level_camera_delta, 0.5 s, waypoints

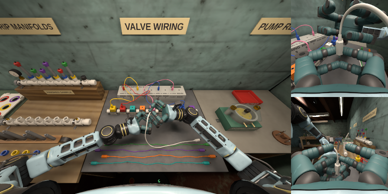R 13 382 247, -96 -26 -5, -6 2 100, 21, tips 19 -19 109, 19 19 109, -19 19 109, -19 -19 109. L 37 456 245, 92 7 39, 40 -9 -91, 5, tips 19 11 106, 19 -11 108, -19 -4 106, -19 4 106. Base. Head 0 49. Camera 591, 0 75 66, 100 0 0

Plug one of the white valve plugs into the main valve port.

R503515498506493464499t500500500i500500500m500500500r500499500 L500500500500500500495t500485489i500523473m500520478r500480478 B500500500
